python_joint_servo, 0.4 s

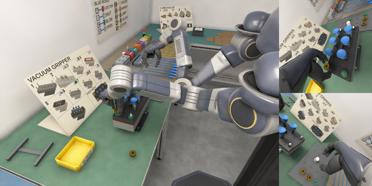R joints -21 50 44 111 -15 -115 -44, 490 -248 993, 1 0 -100, 98 21 1, 32, tips 15 23 124, 24 70 125, 7 70 126, -10 40 66, -21 39 60. L joints -50 59 68 99 -24 -101 -66, 515 95 937, 0 0 -100, -76 65 0, 35, tips 15 -21 124, 23 -72 125, 6 -72 125, -10 -40 66, -22 -39 59. Torso joints 554. Base. Camera 210 572 1411, 32 -75 -57, -92 -40 0
right.servo_j([-0.367, 0.874, 0.776, 1.932, -0.253, -2.013, -0.759])
right.gripper.move(0.032)
right.move_thumb(0.015, 0.023, 0.124)
right.move_index(0.024, 0.070, 0.125)
right.move_middle(0.007, 0.070, 0.126)
right.move_ring(-0.010, 0.040, 0.066)
right.move_little(-0.021, 0.039, 0.060)
left.servo_j([-0.872, 1.033, 1.182, 1.736, -0.412, -1.770, -1.145])
left.gripper.move(0.035)
left.move_thumb(0.015, -0.021, 0.124)
left.move_index(0.023, -0.072, 0.125)
left.move_middle(0.006, -0.072, 0.125)
left.move_ring(-0.010, -0.040, 0.066)
left.move_little(-0.022, -0.039, 0.059)
torso.move(0.554)
base.move(0.000, 0.000, 0.000)

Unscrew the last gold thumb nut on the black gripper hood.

right.move_thumb(0.015, 0.024, 0.124)
right.move_middle(0.007, 0.071, 0.126)
right.move_ring(-0.010, 0.040, 0.065)
left.servo_j([-0.872, 1.034, 1.182, 1.736, -0.413, -1.771, -1.143])
left.gripper.move(0.022)
left.move_thumb(0.015, -0.029, 0.125)
left.move_index(0.023, -0.064, 0.125)
left.move_middle(0.006, -0.063, 0.126)
